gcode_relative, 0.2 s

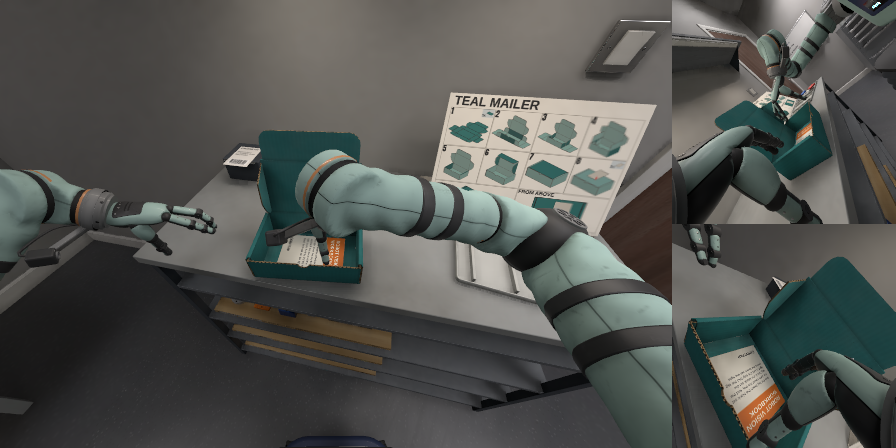R 489 28 943, -2 -1 -100, 98 20 -2, 80, tips 13 -8 104, 17 83 106, 3 87 105. L 486 280 944, 10 -37 -92, -25 89 -38, 81, tips 13 10 103, 18 -90 104, 3 -90 105. Base. Head 0 31. Camera 211 2 1268, 70 0 -71, 0 -100 0

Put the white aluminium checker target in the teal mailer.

T1 G91 G1 X-16.0 Y-20.9 Z5.1 A-0.3 B1.2 C6.8 S80.6
